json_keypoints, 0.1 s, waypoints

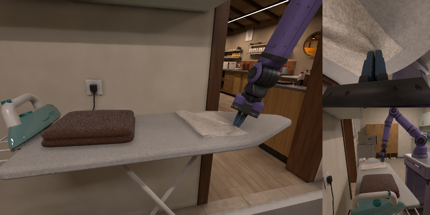R 694 -105 920, 19 22 -96, -64 -71 -29, 3. Camera 200 315 1144, 94 -22 -28, -22 -97 1
{"arm": {"points": [670.8, -131.4, 1034.6, 701.2, -97.0, 923.2, 686.4, -113.3, 916.5]}}

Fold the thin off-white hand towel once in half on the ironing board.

{"arm": {"points": [666.5, -135.3, 1028.5, 693.2, -107.0, 914.3, 675.9, -125.1, 908.7]}}
